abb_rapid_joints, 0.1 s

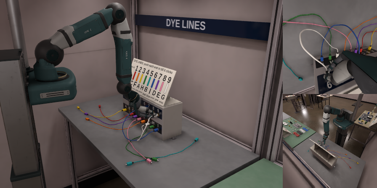R joints -9 58 123 -39 -129, 549 46 150, 86 -33 -39, -12 61 -78, 1, tips 15 36 124, 16 59 125, 6 45 63. Torso joints 904. Base. Camera 27 -1151 737, 34 88 -34, 93 -36 -1
MoveAbsJ [-9.5,58.3,122.7,-39.2,-128.7], vmax, fine, tool0;
g_MoveTo 0.6;
Set_thumb [15.3,36.3,123.7];
Set_index [16.1,58.5,125.5];
Set_middle [6.3,45.2,62.6];
Set_torso [903.5];
Set_base [0.0,0.0,0.0];

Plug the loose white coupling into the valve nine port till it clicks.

MoveAbsJ [-9.5,58.4,121.8,-38.8,-128.7], vmax, fine, tool0;
g_MoveTo 0.0;
Set_thumb [18.7,65.3,110.7];
Set_index [22.4,26.5,109.0];
Set_middle [6.3,45.2,62.5];
Set_base [0.2,0.0,0.0];
